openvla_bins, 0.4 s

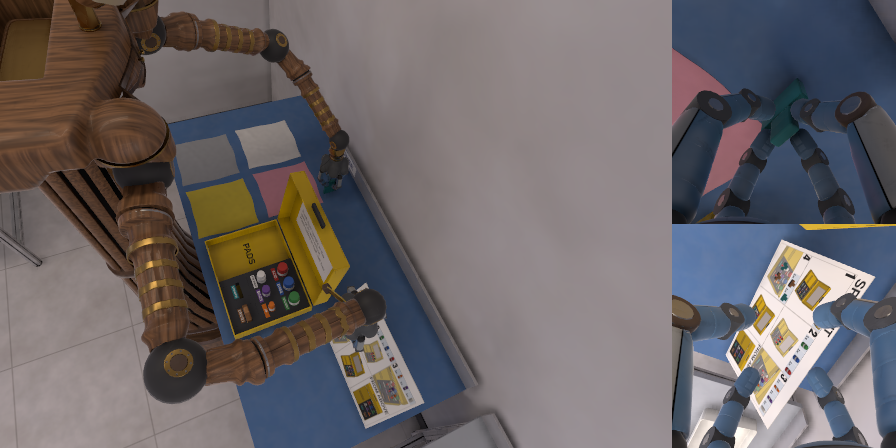R 49 283 1179, -9 33 94, 99 -9 13, 79, tips 0 -49 179, 50 0 179, 0 49 179, -50 0 179. L -19 -194 1837, -11 49 86, 91 -30 29, 27, tips 0 23 179, 25 0 179, 0 -24 180, -23 0 179. Base. Camera 2392, 11 -49 -86

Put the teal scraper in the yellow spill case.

128 128 128 128 128 128 104 128 128 128 128 128 128 128 128 128 128 128 128 128 128 128 128 128 128 35 128 131 128 123 128 128 128 125 128 133 128 127 128 128 128
